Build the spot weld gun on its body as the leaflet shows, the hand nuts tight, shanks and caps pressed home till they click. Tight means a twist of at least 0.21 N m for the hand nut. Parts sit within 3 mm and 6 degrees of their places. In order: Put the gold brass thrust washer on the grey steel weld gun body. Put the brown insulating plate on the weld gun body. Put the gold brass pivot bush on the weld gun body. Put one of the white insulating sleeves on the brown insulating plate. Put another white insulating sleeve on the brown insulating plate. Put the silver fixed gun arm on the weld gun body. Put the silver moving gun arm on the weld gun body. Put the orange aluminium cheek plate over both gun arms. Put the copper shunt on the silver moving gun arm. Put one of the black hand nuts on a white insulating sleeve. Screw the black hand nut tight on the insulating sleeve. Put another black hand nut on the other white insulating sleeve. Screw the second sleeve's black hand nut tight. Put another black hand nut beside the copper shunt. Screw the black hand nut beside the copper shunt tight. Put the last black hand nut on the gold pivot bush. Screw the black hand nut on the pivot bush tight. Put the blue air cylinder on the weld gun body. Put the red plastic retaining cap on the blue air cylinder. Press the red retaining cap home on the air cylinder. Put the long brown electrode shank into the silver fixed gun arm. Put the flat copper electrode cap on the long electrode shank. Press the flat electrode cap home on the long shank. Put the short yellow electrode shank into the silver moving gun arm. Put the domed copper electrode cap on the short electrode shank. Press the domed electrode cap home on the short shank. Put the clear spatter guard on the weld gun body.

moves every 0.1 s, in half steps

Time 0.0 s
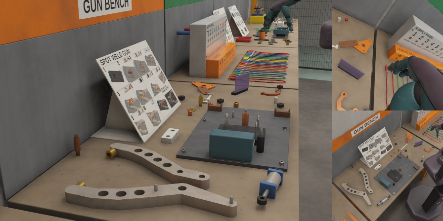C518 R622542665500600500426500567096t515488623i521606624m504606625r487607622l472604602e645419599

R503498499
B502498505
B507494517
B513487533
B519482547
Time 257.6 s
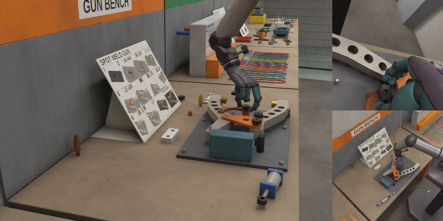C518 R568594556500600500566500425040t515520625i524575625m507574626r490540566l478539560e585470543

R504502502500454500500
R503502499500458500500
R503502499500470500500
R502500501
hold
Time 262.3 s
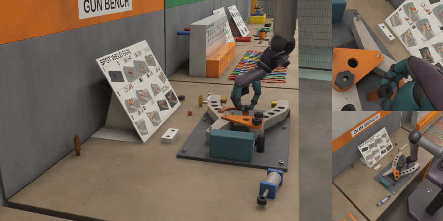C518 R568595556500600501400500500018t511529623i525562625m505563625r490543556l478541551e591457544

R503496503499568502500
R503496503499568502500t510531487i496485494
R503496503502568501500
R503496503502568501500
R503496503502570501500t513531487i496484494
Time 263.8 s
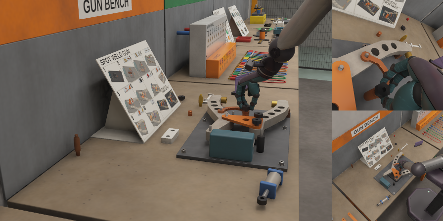C518 R569595557501600501447499585013t510533623i525564625m506557624r490543556l478541551e616475488

Rt508527488i496484494m500490494
hold
Rt506517495i498490497m500494497
Rt503502500i501498500m500498500
Rt502497500i502501500m500501500
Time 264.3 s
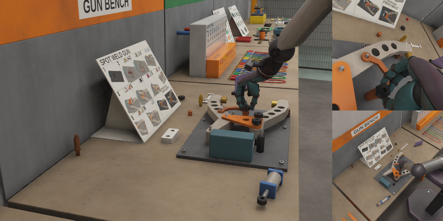C518 R569595557500600501447499585014t507533622i524565625m506558624r490543556l478541551e617476487

Rt503496500i501503500m500503500
Rt504492501i500507500m500510500r500499501l500499501
R497498497t507487502i500512500m500515500r500499502l501498503
Rt508488502i499508500m501515500r500498506l500498505e498496504
Rt504494501i499502500r500499504
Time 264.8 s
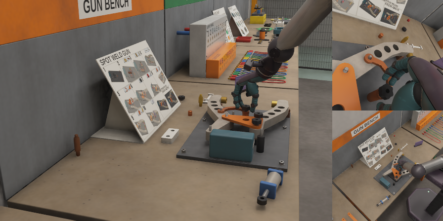C518 R568595555500600501447499584044t514518624i525577626m506576625r490541560l478539555e618476486

Rt502500500m501502500r500499507l500500502
Rt500502500m500497501r500499505l501500502
hold
Rr500500502
Rm500499500l500500502
hold
Rl500500502
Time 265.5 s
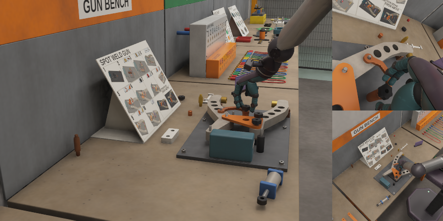C518 R568595556500600501446499584040t515519624i524575626m506574626r490540566l478539559e617475487

hold
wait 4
R508504506499492497500e444440573
R505500504500484500500e413406628
R500496504500476500500
R496494500499472502500e436434620
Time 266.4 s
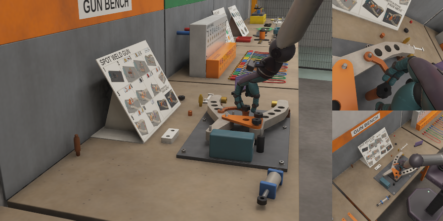C518 R569595556501600501441500581040t515519624i524575626m506574625r490540566l479539560e607465502

R499494497499472502500e452456599
R500496496497472501500
R501496498497472501500e465474583
R502498501500458500500e460478605
R499498502499436502500
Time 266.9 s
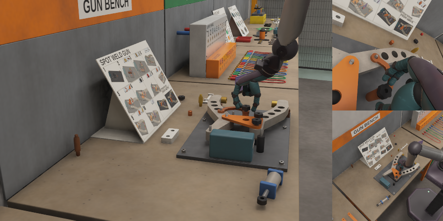C518 R568595556501600501425500567040t515519624i524575626m506574625r490540566l479539560e598458520

R502498501497414501500
R501498498497402501500
R503498497497398501500
R503498497498398499500
R505498498498398499500
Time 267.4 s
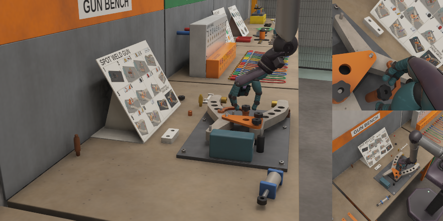C518 R567594556500600501400500509040t515519624i524575626m506574625r490540566l479539560e591456545

R506498501498396499500e497498615
R507500503498396499500
R507500505498396499500e506502596
R507500505498396499500e506504579
R506500507500396500500e504508554
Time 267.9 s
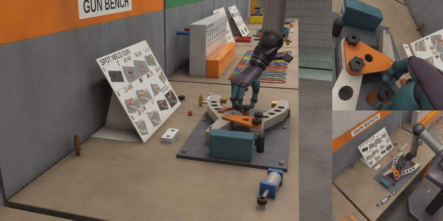C518 R567594555499600500419500442040t515519624i524575626m506574625r490540566l479539560e592455565

R508502508501416498500
hold
R506500507501476498500
hold
hold
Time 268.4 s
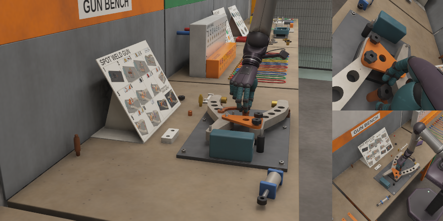C518 R568594556500600500445500416040t515519624i524575626m506574625r490540566l479539560e592456569

R501500503
Rt500501500i500498500m500498500
Rt500505500i500494500m500495500
Rm500495500
Rt500505500i500494500m500495500
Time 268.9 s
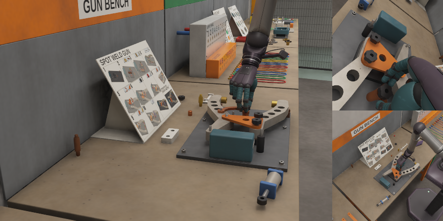C518 R568594556500600500446500416033t515522625i524570626m506570626r490540566l479539560e592457569

Rt500505500i500494500m500495500
Rt500505500i500494500m500495500
Rt500505500i500494500m500494500
Rt500501500i499498500m500499500
Rt501514496i498492497m500494497r500500499l500500499
Rt502527491i497487495m499488494r500500497l501500497
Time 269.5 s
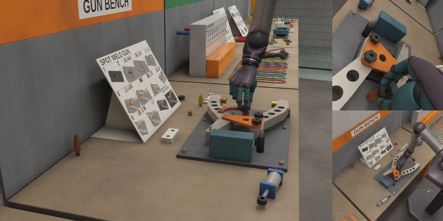C518 R568594556500600500446500416023t515526625i524564626m506565626r490540566l478539559e592457569

Rt504534486i497482493m499484492
R502498501500512500500r500500497l501501497
R500498500500532500500t503533486i498482493m500484493r500500497l501500498
R500496500500550500500t502529489i498484494m500486494l500500498
R500496500499560502500t502525491i498486495m500488495r500500497l500500498
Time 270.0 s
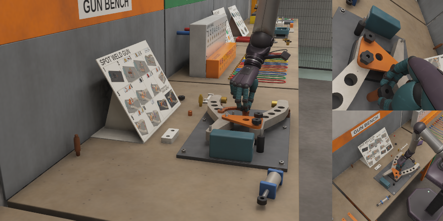C518 R568595556501600500435501424020t514529624i524562625m507564625r490540561l479539555e592456569

R500498500499564502500i497488496m499487495l500500498
R500498500502566501500t506529489i497487496m499485494r500501497l500501498
R499498502502568501500t509532487i497486495m498483493l500501498
R498496504502568501500t512533486m498482492r500501498
R498496505502568501500t515533486r500501498l500501499
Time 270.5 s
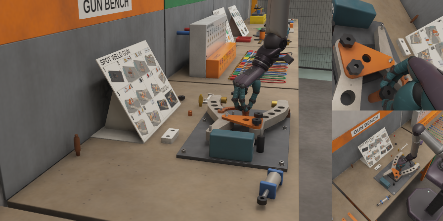C518 R568595555501600500407501463018t506529623i524558624m507566626r490541558l479541552e592455563

R497496507502568501500t517533486m498481491l500501499
R499496508502570501500
R499496506501570503500t519533486r499501499
R499496508501558503500
R499496508t521533486m500480491
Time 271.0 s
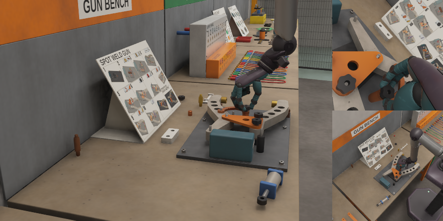C518 R568595554500600500400500502016t505530623i525558624m505566625r490542556l478542551e591456551

hold
Rt523533486
hold
Rt524534485m499479490
Rt521533486m499480490
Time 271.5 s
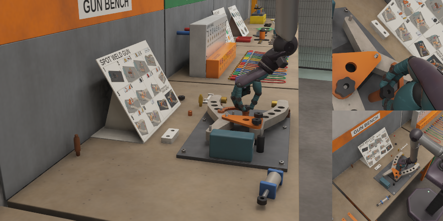C518 R568595554500600500400500508017t506530623i525558624m507566626r490543556l478542551e591456548

Rt512516496i498495498m499490496
Rt499500500i500501500m499500500
Rt500498500i500502500m500502500
Rt500496500i500505500m500504500
Rt505489500i499514500m500511499r500499502l500499501
Rt508489501i499516500m500508500r501497503l501497503
R503498499500502500500t508493501i498513501m500503500r500498506l501498505
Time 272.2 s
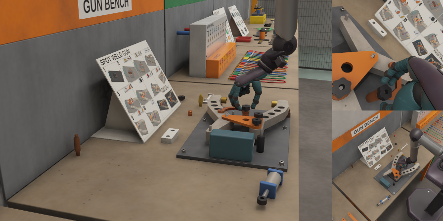C518 R568594556500600500401500510034t507522623i525567625m506574625r490542557l478541552e591456548

Rt505499501i499504501r500499504l500499503
Rt503502500r500500503l500500502
Ri500498500r500500502l500500502
Rt501501500r500500502
Rr500500502
R504496502r500500502l501500502
